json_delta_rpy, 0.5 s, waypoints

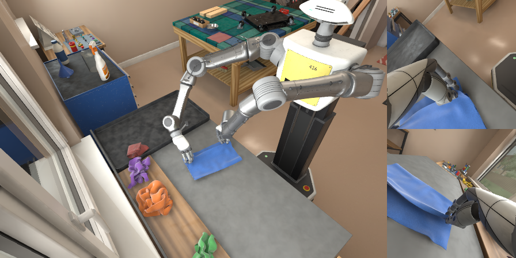R 656 -221 41, 4 28 -96, 14 95 29, 2, tips 18 46 135, 26 61 137, 6 66 135, -11 55 132. L 409 -190 42, 4 28 -96, 15 95 28, 0, tips 16 -38 134, 27 -52 135, 6 -53 136, -12 -52 131. Base. Camera 1027 448 1061, -37 -59 -72, -81 59 -7

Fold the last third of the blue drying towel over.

{"right": {"position": {"x": -3.4, "y": -19.7, "z": -15.4}, "rotation": {"roll": 3.0, "pitch": -0.2, "yaw": -0.4}, "grip": 0.00, "thumb": {"thumb_x": 2.9, "thumb_y": 24.5, "thumb_z": -10.8}, "index": {"index_x": -3.3, "index_y": -16.5, "index_z": -6.3}, "middle": {"middle_x": -0.4, "middle_y": -7.2, "middle_z": -3.1}, "ring": {"ring_x": 0.0, "ring_y": -0.1, "ring_z": 0.0}}, "left": {"position": {"x": -1.9, "y": -20.4, "z": -16.2}, "rotation": {"roll": 2.5, "pitch": -0.6, "yaw": 0.1}, "thumb": {"thumb_x": 2.0, "thumb_y": -21.0, "thumb_z": -8.0}, "index": {"index_x": -5.9, "index_y": 12.4, "index_z": -5.5}, "middle": {"middle_x": 0.3, "middle_y": 7.4, "middle_z": -4.4}, "ring": {"ring_x": 0.0, "ring_y": 0.1, "ring_z": 0.0}}}
